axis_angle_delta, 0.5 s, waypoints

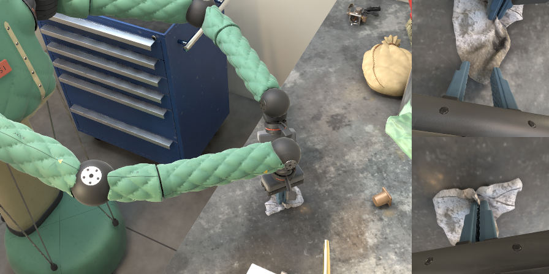R 987 114 13, 0 -1 -100, -63 -78 1, 2. L 938 205 25, 28 -45 -85, -85 -53 0, 32. Camera 1302 -731 1310, -37 56 -75, 87 48 -7

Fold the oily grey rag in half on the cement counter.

right position: 0.0 0.0 -0.1; rotation: 0.80 0.15 -0.58 0.1; gripper: 0.0
left position: 0.0 -0.2 2.1
